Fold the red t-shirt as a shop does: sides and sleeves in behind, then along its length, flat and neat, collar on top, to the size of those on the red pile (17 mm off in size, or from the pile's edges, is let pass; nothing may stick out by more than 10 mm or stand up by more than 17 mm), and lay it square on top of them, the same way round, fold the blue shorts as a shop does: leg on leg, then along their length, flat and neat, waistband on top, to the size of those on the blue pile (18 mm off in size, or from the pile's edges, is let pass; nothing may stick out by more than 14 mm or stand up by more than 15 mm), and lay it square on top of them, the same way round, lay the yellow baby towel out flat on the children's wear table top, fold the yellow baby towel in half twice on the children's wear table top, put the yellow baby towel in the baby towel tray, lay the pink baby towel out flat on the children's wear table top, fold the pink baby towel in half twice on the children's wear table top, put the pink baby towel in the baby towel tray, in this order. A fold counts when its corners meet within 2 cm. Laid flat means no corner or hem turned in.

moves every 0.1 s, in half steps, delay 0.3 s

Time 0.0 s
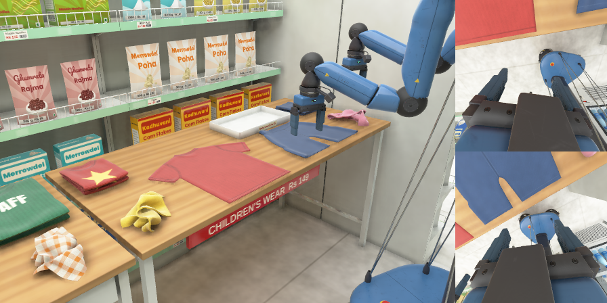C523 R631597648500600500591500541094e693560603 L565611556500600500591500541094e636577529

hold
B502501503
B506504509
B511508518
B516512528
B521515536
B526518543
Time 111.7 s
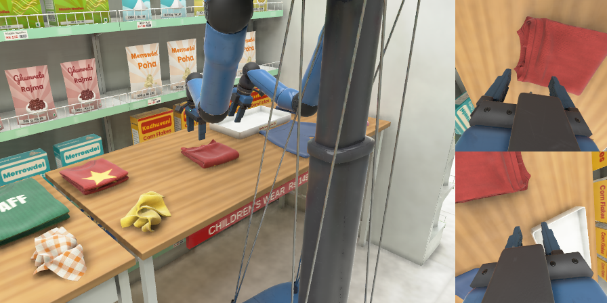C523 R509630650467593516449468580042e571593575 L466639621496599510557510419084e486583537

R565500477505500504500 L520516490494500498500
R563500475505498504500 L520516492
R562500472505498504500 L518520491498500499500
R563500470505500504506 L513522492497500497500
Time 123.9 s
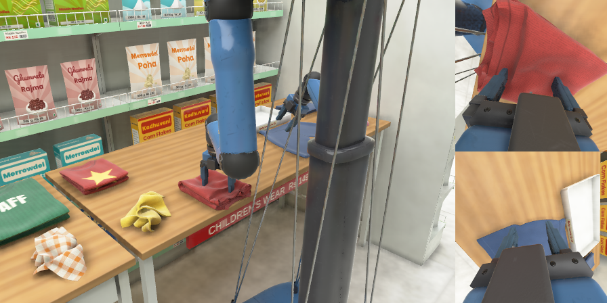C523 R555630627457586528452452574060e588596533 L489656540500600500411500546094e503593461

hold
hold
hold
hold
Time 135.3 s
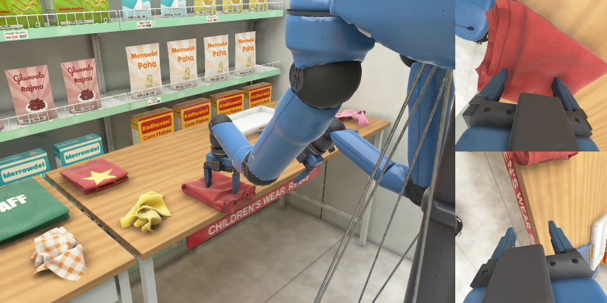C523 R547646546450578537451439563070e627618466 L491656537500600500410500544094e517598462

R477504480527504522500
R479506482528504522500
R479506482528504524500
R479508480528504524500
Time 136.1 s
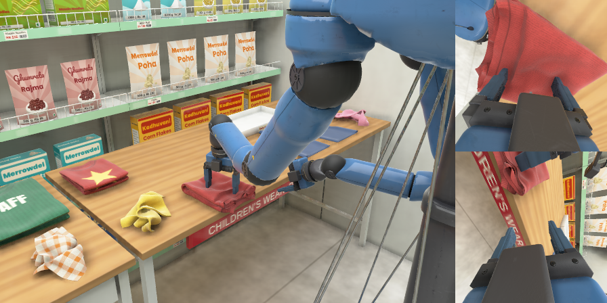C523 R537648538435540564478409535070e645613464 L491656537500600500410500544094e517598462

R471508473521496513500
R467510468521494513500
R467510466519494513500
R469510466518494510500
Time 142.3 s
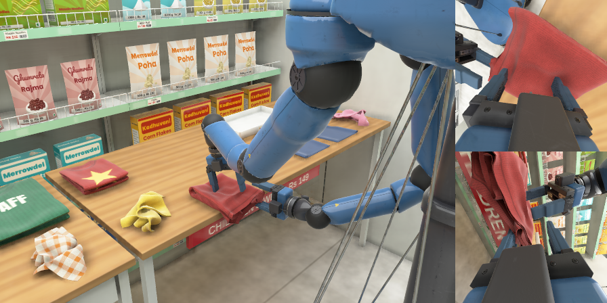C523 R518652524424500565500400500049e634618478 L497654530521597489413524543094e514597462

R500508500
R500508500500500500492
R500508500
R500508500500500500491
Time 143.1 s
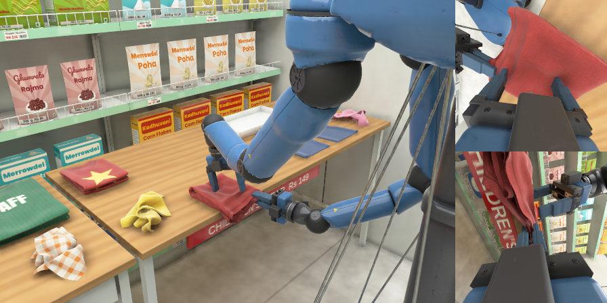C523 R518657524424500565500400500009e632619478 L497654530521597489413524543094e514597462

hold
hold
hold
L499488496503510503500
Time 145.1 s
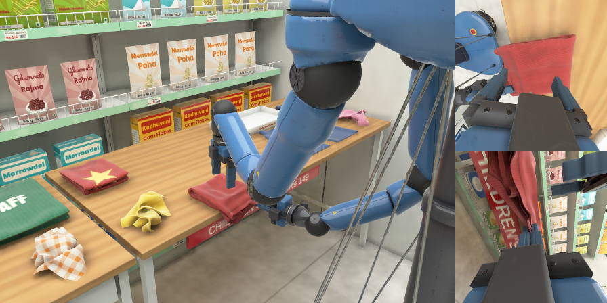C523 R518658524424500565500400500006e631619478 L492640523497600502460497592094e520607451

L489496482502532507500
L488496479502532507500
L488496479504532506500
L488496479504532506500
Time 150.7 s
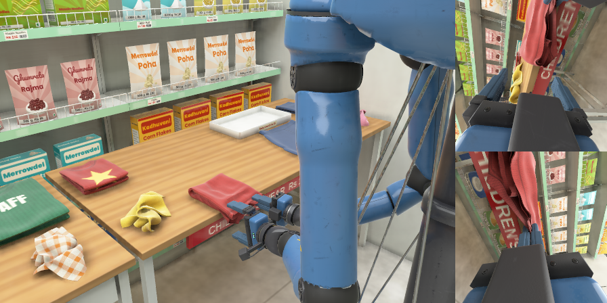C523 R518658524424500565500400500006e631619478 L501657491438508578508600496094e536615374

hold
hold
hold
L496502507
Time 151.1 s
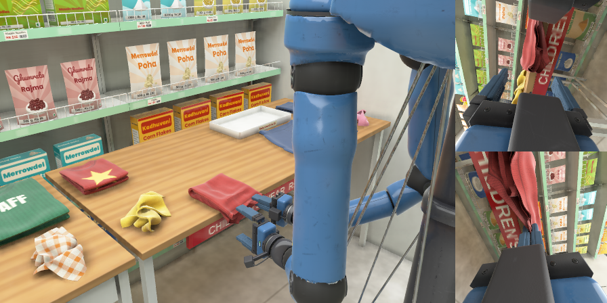C523 R518658524424500565500400500006e631619478 L504660492439500579500600500094e534616379

L490502518
L485502525
L484504528
L481504532
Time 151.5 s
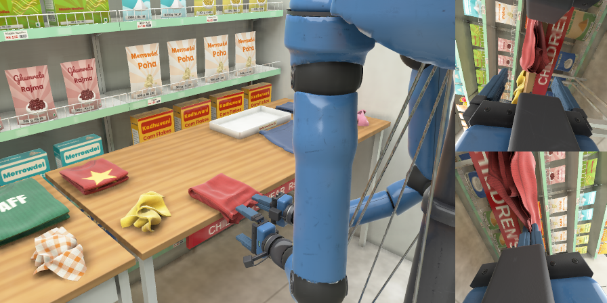C523 R518658524424500565500400500006e631619478 L503660494439500579500600500094e535617380

L478502533
L478500528
L480498527
L482498521
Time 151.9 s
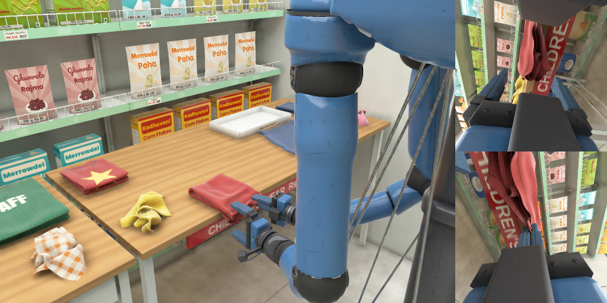C523 R518658524424500565500400500006e631619478 L499661501439500579500600500094e537618387

L486498516
L493494508
L499488502
L501486498
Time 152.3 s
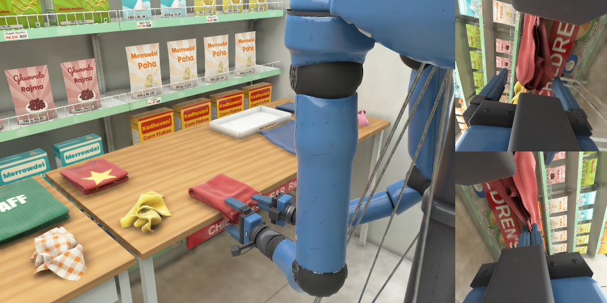C523 R518658524424500565500400500006e631619478 L495660506439500579500600500094e538619391

L503484499
L503482497
L503478497500500500492
L504480495
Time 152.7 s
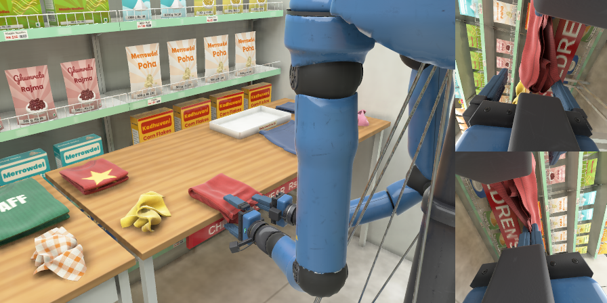C523 R518658524424500565500400500006e631619478 L495657506439500579500600500094e538619390

L506480496502500501486
L506482496
L504484495500500500481
L504486495
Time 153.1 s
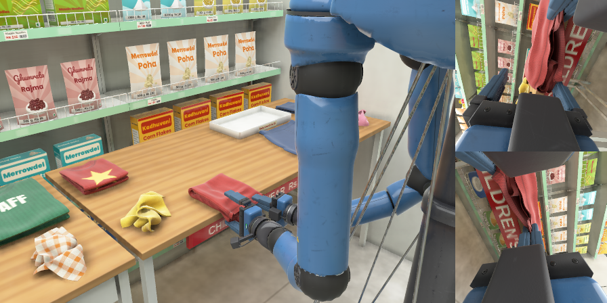C523 R518658524424500565500400500006e631619478 L496653505439500579501600500094e538618387

L505488497
L503494499
hold
hold
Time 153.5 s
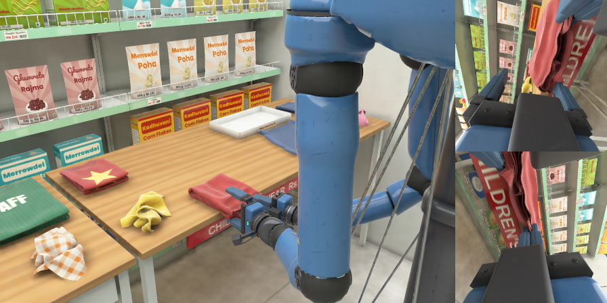C523 R518658524424500565500400500006e631619478 L497650504439500579501600500085e538618385

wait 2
L500502500500500500491
L500506500500500500482
L500508500
L500508500500500500472
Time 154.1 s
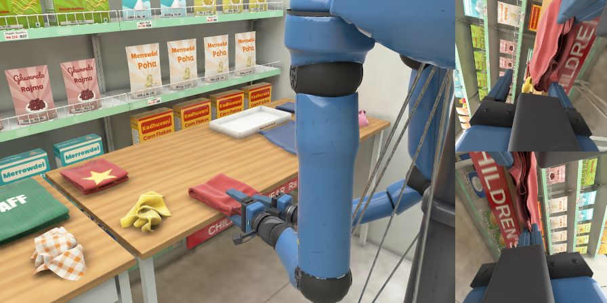C523 R518658524424500565500400500006e631619478 L497650504439500579501600500075e538618385

L500508500
L500508500500500500487
L500510500
L500510500500500500491
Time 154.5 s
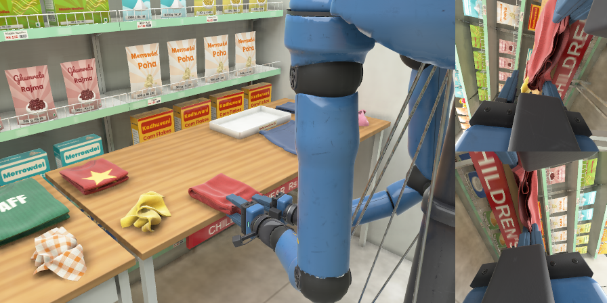C523 R518658524424500565500400500006e631619478 L497652504439500579501600500047e538618385

L500510500
L500508500500500500490
L500508500
L498510499500500500491
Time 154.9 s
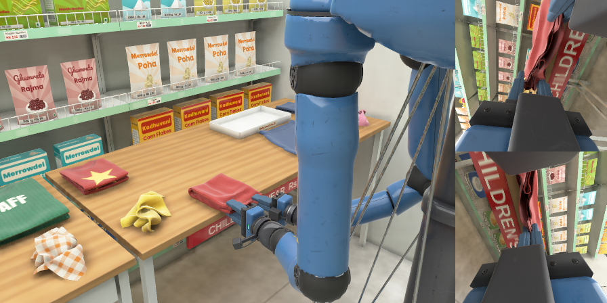C523 R518658524424500565500400500006e631619478 L497654504439500579500600500028e538618387

L498508499
L500508500500500500495
L500508500500500500495
L500508500
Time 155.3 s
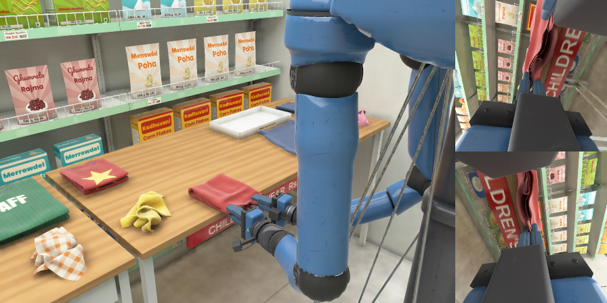C523 R518658524424500565500400500006e631619478 L497656504439500579500600500007e538618387

hold
hold
hold
R499490502499500497500 L499490502498500499500
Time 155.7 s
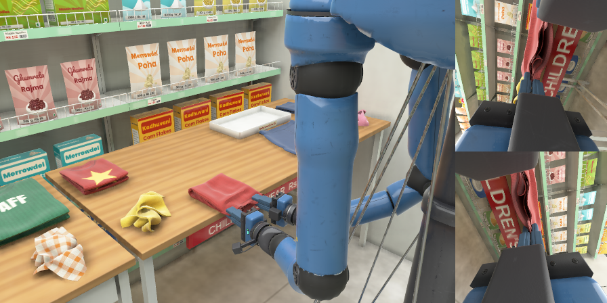C523 R518658524424500565500400500006e631619478 L497658504439500579501600501006e538619388

R497480503497500497500 L497482501495500496500
R497474503495500496500 L497476503496500494500
R497472503496500494500 L496472505495500496500
R496470505496500494500 L494470504493500496500
R496470507494500494500 L492470506494498494500
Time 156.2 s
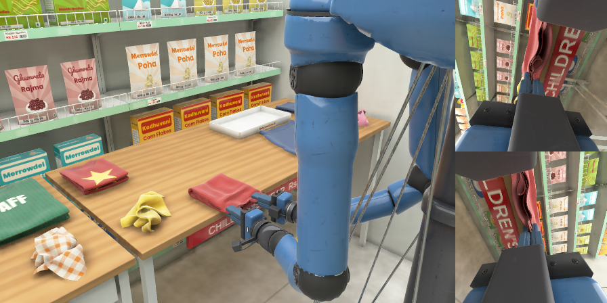C523 R517656525424503565498400502006e633618478 L496655505439503579502600498006e538618386

R493470508494500494500 L491470508494498494500
R493468508492500493500 L490468509494500494500
R490466509492500491500 L489466509492500493500
R488466511492500491500 L488466511491500490500
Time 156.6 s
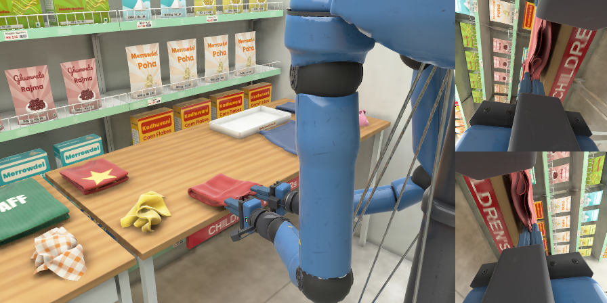C523 R516649526424509564494400506006e636618477 L495649506439509579507600494006e539618384

R487466515491502490500 L487466515491500490500
R484464516489500490500 L485464518491500490500
R482464517489500490500 L484464518489500490500
R481464519489500488500 L484464518489500490500
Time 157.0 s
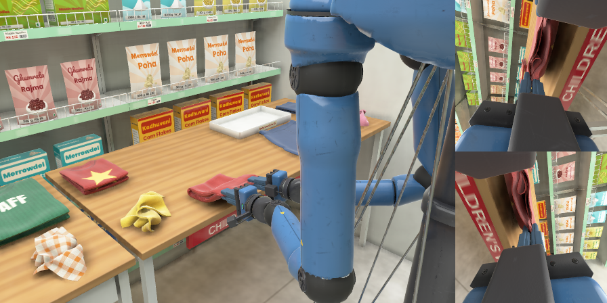C523 R514642528425518564488402513006e635618476 L492641508440518578513598487006e540618385

R481464519489500488500 L483466520489500490500
R481462519489500490500 L482464521489500490500
R481462519489500490500 L483462520487500489500
R481462519489500488500 L483462520487500489500
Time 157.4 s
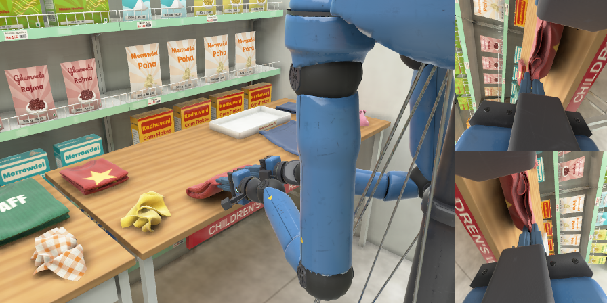C523 R510633533427529562480404521006e629619476 L489633513442529576520596480006e540619391

R480462523489500488500 L480462521489500490500
R479462525489500490500 L478460522491500489500
R477462524489500490500 L475462523491500489500
R478460522491500490500 L477462524489500490500
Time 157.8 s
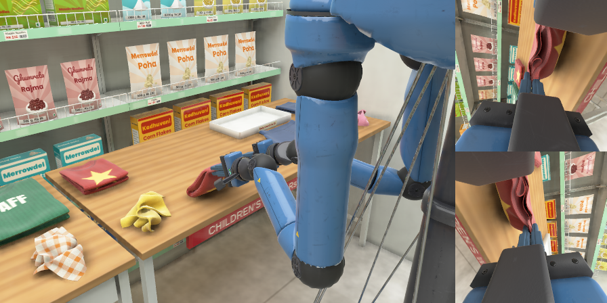C523 R505625537430540559472408529006e619620479 L485625517444540573528592471006e538620401

R480460523491500490500 L478462522489500490500
R482460521489500490500 L481460519489500490500
R484458516489500488500 L484458516491500490500
R488458511491500490500 L489456513490500492500
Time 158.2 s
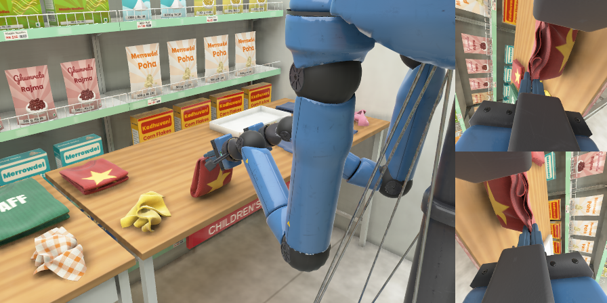C523 R500616542433549555466413536006e606620484 L479616522448550570535587464006e533620415

R491458508494500494500 L493456508492500493500
R494458506496500494500 L494458506494500494500
R496456507496500494500 L494458504495500496500
R496456505495500496500 L496456505497500497500
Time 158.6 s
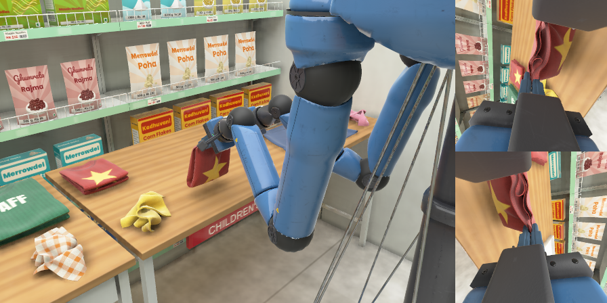C523 R497607546437558551460419542006e594617489 L476607526452558566540581458006e528617427

R496458505495502496500 L497456503496498494500
R497460503495502496500 L497458503
R497460501497500497500 L497460503497500497500
R498462499497500497500 L499462502495500496500
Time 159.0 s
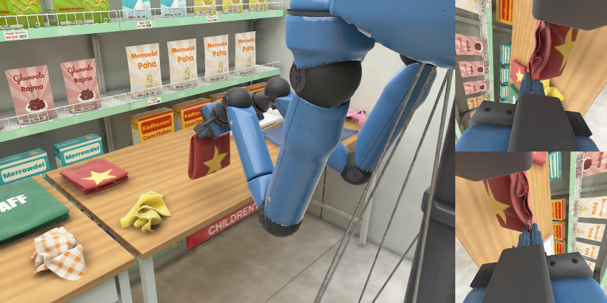C523 R496598547439562549457422545006e585614494 L475597527454562564543578455006e524614436

R500464500497500497500 L500464500
R499464502497500497500 L500466500497500497500
R500468500497500497500 L498468499
R500474500497500497500 L498474499
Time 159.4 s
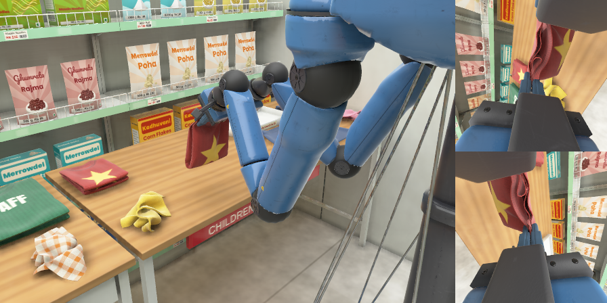C523 R495588547440565548455424547006e578611497 L475588528455565562546576453006e521610444

R500484500 L500486500498500499500
hold
L500498500
hold
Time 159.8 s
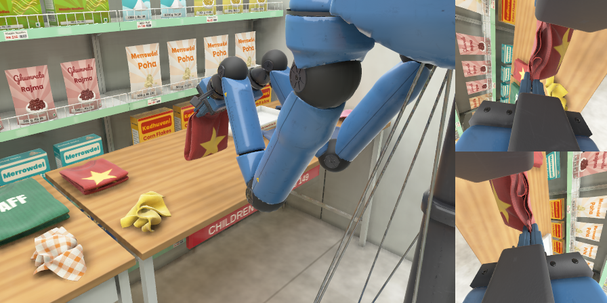C523 R495582548441567546454426548006e573608500 L474582528456566561546575452006e519608448

hold
hold
hold
hold
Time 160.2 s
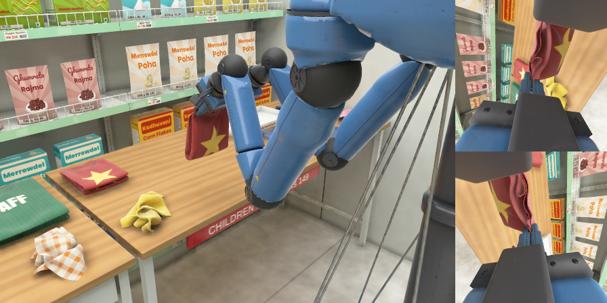C523 R495582548442567546454426548006e573608500 L474582528456566561546574452006e519608448

hold
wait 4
B503500501
B506499503
B509498504
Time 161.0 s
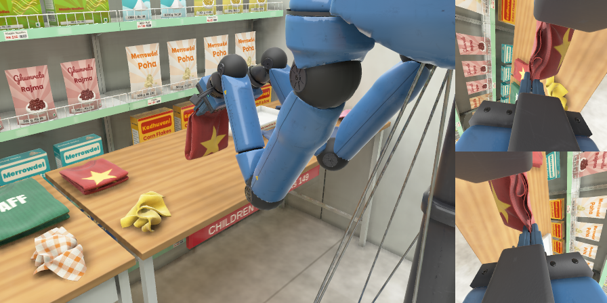C523 R495582548442567546454426548006e573608500 L474582528456566561546574452006e519608448

B513498506
B517498507
B519498508
B522497510
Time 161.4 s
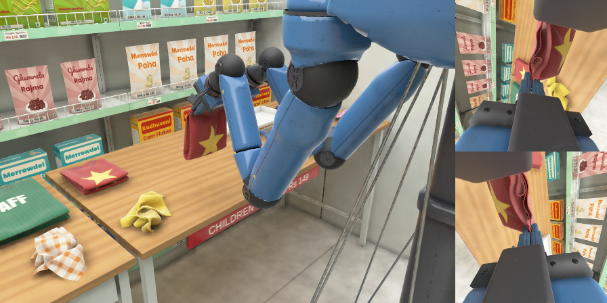C523 R492582549441566546453426548006e570608503 L471582529455566560547574453006e516608451

B525497511
B527497512
B529496513
B532496514
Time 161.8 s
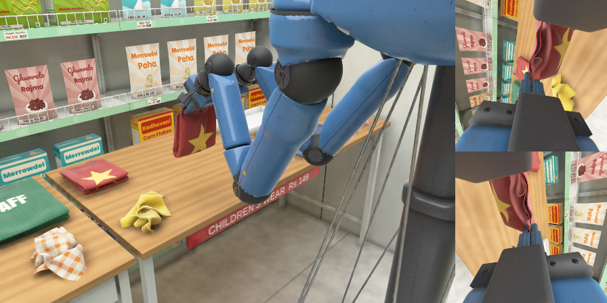C523 R482582554440567544452426546006e561608510 L462582534454566559548574454006e509608456

B533496514
B534496515
B535495516
B536495516
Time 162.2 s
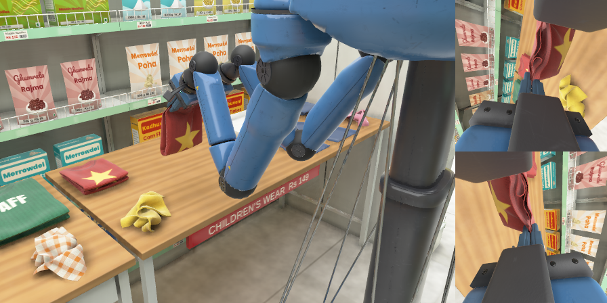C523 R466582562438567541450426544006e549608520 L447582540451566556551574456006e500608464

B537496516
B537496516
B536496516
B535495515
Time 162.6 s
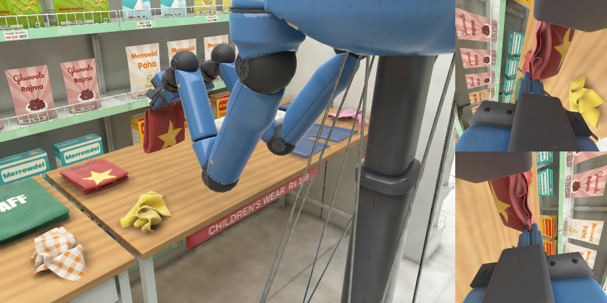C523 R452582568436567538448426542006e535608531 L434582545448566554552574459006e488608473

B534496515
B533496515
B531496514
B529496513
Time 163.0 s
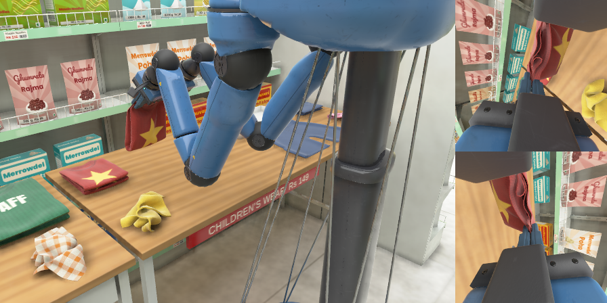C523 R434582574434567534446426539006e520608541 L417582551446567551555574461006e477608480

B527497512
B525497510
B522497509
B519497509
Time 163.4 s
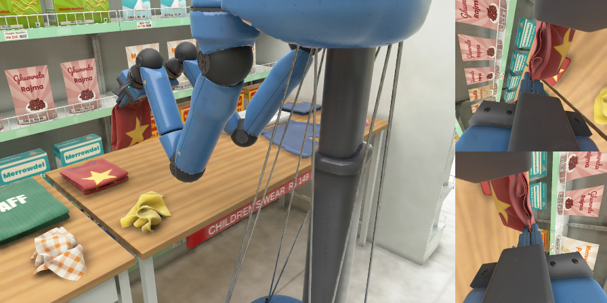C523 R420583579433567532444426537006e508608549 L404582554444567549556574464006e466608486

B516498507
B513498505
B509499504
B506499503
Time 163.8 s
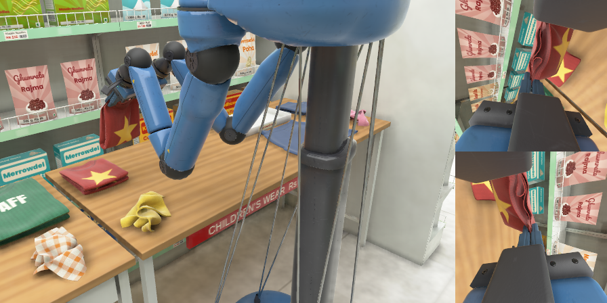C523 R412583581432567530443426536006e499608554 L397582556443567548557574465006e460608490

hold
hold
hold
hold
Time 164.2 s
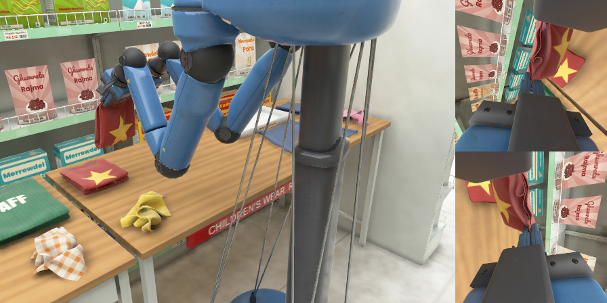C523 R409583582432567530443426535006e497608555 L394582557442567547557574465006e457608492

hold
hold
hold
R499498489500502500500 L497500491500502500500
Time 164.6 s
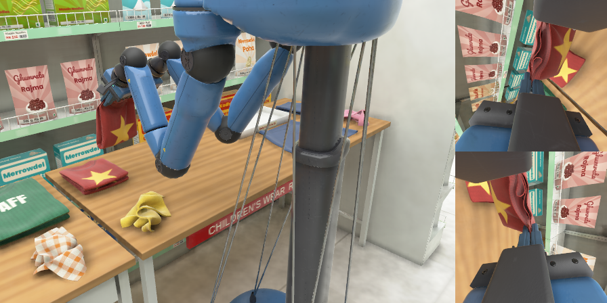C523 R410582581432567530443426535006e497608555 L394582557442566547557574465006e458608492

R497498478500504500500 L493498483500504500500
R493498470502504501500 L491498476500506500500
R492498468502506501500 L488500473502506501500
R493500464500508500500 L485500470502506501500
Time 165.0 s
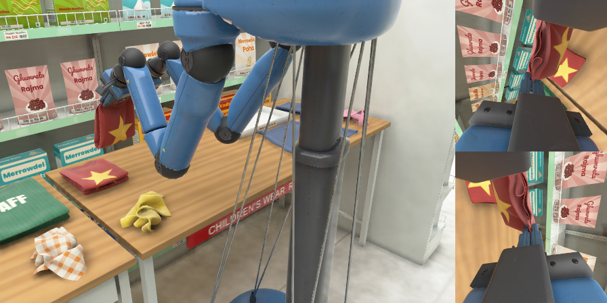C523 R409582579432567531444426536006e496608554 L394582555443566548557574464006e457608490

R492500461500508500500 L486500468500508500500
R493498460502508501500 L487498464500508500500
R491498457502508501500 L485498463502508501500
R491498457499508502500 L483498463501510503500
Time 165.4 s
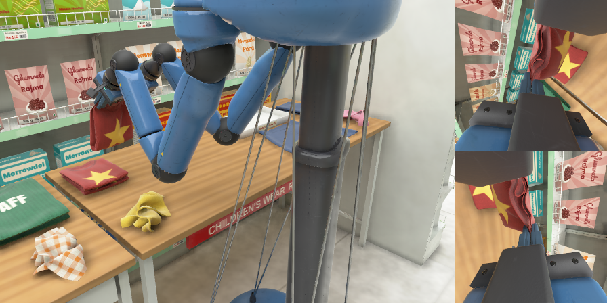C523 R407582570434566536447425539006e495607549 L390582548446566552554575461006e455609486

R491498457499508502500 L483498463499510502500
R491500459502508501500 L485500463500508500500
R490500461502506501500 L486500466500508500500
R491498463500506500500 L487498470500506500500
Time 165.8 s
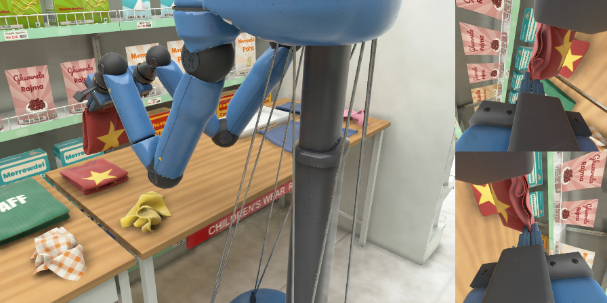C523 R405582562435565540450424542006e494606543 L387582540448565556550576459006e453610480

R492498468500506500500 L488498473502506501500
R494500473500506500500 L489498475501506503500
R495500477500504500500 L492500480500504500500
R498500487 L497500491500502500500
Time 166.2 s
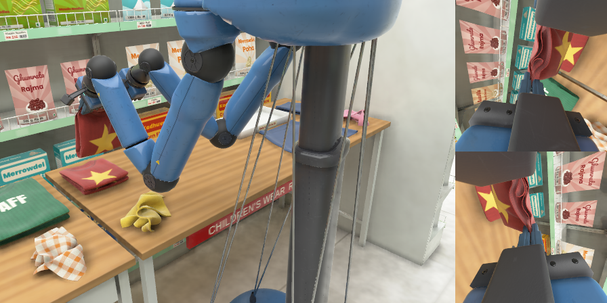C523 R403582554437564544452424544006e492605538 L384582533451564559548576457006e451611476

L499498497
hold
hold
R500498500
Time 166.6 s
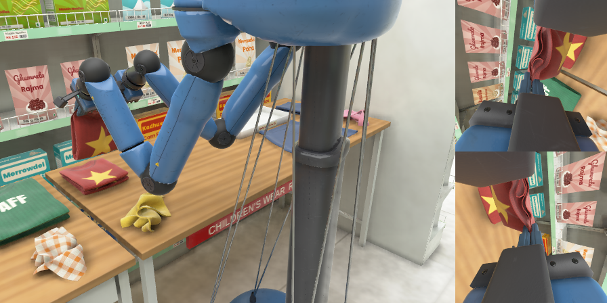C523 R402582551438564545453424544006e491604536 L382582530452564561546577456006e450611474

hold
hold
hold
hold
hold
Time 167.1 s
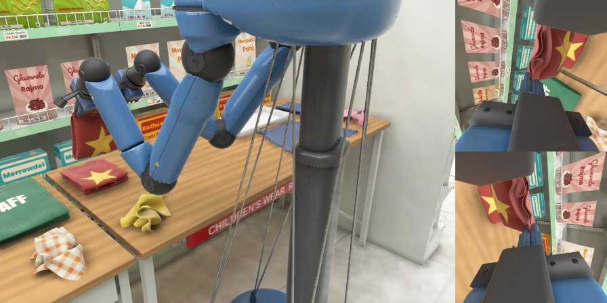C523 R402582551438564545453424544006e491604536 L382582530452564560546577456006e450611474

R508502496500502500500 L508502496498502499500
R516506491 L516506491
R522508486498502499500 L521508488
R524508485 L523508487499502497500
R522506486498502499500 L521506488
R516506491499502497500 L516506491
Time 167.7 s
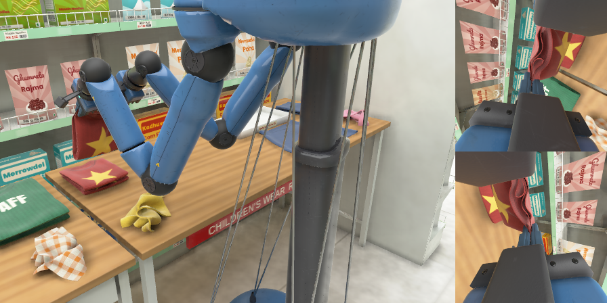C523 R405583550438564545454424545006e493605535 L385583529453564560546576455006e452612473

R508504494 L508504494
R503502499
hold
hold
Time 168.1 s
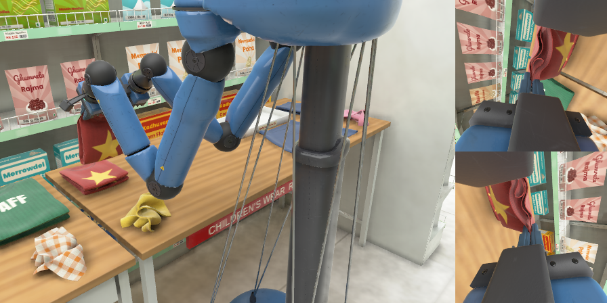C523 R409584547439565546453425546006e495606534 L389584527454565560547576454006e455613471

hold
R502506501e500508500 L502506501e497506501
R501520498e500522500 L502522501e497522501
R500536500e502536501 L500538500e500536500
